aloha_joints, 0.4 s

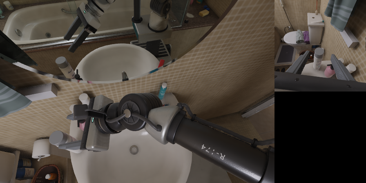R joints -64 18 -21 90 -126 -37 -64, 398 564 294, 19 77 -62, 97 -24 0, 76. Torso joints 180. Camera 242 389 722, 49 -12 -86, -23 -97 1
[-1.111, 0.306, -0.359, 1.577, -2.199, -0.640, -1.113, 0.60, 0.180]

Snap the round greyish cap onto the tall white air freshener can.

done
